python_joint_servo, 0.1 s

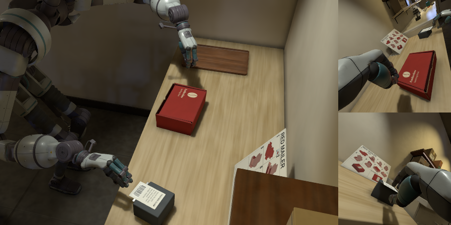R joints 11 31 25 121 -2 -25 37, 640 -569 883, 75 -25 -62, 58 -20 79, 30, tips 21 33 153, 30 83 155, 6 84 154. L joints 102 53 -70 109 79 -47 3, 759 100 996, 16 -20 -97, -61 75 -26, 0, tips 21 -52 152, 30 -64 154, 7 -61 153. Torso joints 402. Base. Camera 969 -1324 1979, -15 72 -67, 97 23 2
right.servo_j([0.184, 0.535, 0.429, 2.110, -0.031, -0.445, 0.641])
right.gripper.move(0.030)
right.move_thumb(0.021, 0.033, 0.153)
right.move_index(0.030, 0.083, 0.155)
right.move_middle(0.006, 0.084, 0.154)
left.servo_j([1.781, 0.930, -1.217, 1.908, 1.382, -0.820, 0.056])
left.gripper.move(0.000)
left.move_thumb(0.021, -0.052, 0.152)
left.move_index(0.030, -0.064, 0.154)
left.move_middle(0.007, -0.061, 0.153)
torso.move(0.402)
base.move(0.000, 0.000, 0.000)

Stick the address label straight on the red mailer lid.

right.servo_j([0.203, 0.538, 0.418, 2.092, -0.032, -0.444, 0.639])
right.move_index(0.030, 0.084, 0.155)
right.move_middle(0.006, 0.084, 0.155)
left.servo_j([1.780, 0.929, -1.218, 1.906, 1.383, -0.820, 0.055])
left.move_thumb(0.024, -0.073, 0.144)
left.move_index(0.029, -0.048, 0.147)
left.move_middle(0.007, -0.056, 0.151)
